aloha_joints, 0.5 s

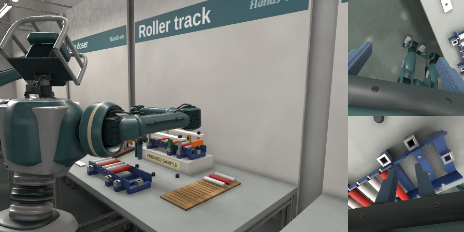R joints 95 47 -92 117 -86 89 -62, 399 -165 127, 0 0 -100, -75 -66 0, 31. L joints 147 68 -115 103 117 -112 53, 362 361 338, 0 -1 -100, 29 -96 1, 110. Torso joints 401. Base. Camera -658 -664 468, 95 29 -13, 29 -96 1
[2.558, 1.185, -2.008, 1.802, 2.040, -1.959, 0.930, 1.00, 1.660, 0.815, -1.613, 2.034, -1.507, 1.559, -1.080, 0.28, 0.401, 0.000, 0.000, 0.000]

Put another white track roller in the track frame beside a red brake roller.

[2.559, 1.184, -2.008, 1.800, 2.041, -1.962, 0.930, 1.00, 1.648, 1.079, -1.658, 1.962, -1.539, 1.540, -1.038, 0.28, 0.400, 0.000, 0.000, 0.000]
